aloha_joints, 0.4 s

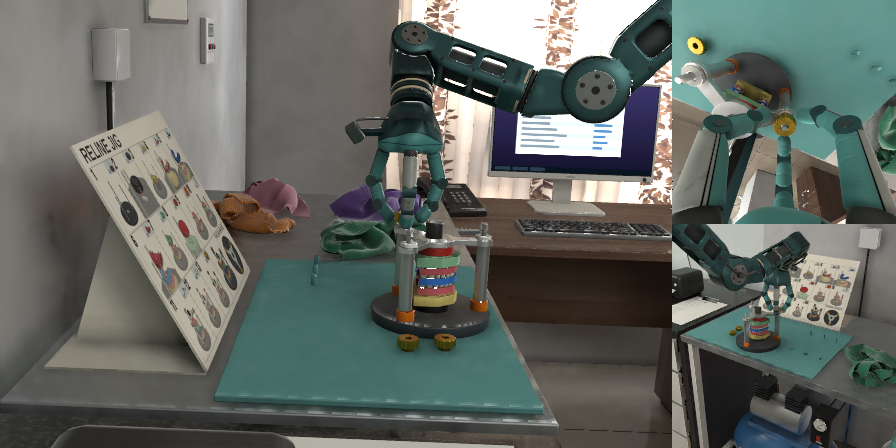R joints 14 36 71 43 -111 91, 557 -44 145, 0 1 -100, -1 -100 -1, 36, tips 0 -26 153, 23 13 153, -23 13 152. Torso joints 844. Base. Camera 636 1129 400, 2 -97 -23, -100 -3 3
[0.240, 0.629, 1.238, 0.742, -1.939, 1.594, 0.24, 0.000, -0.026, 0.153, 0.023, 0.013, 0.153, -0.023, 0.013, 0.152, 0.844, 0.000, 0.000, 0.000]

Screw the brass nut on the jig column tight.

[0.236, 0.627, 1.244, 0.734, -1.934, 1.602, 0.06, 0.000, -0.016, 0.153, 0.015, 0.008, 0.153, -0.014, 0.008, 0.153, 0.844, 0.000, 0.000, 0.000]
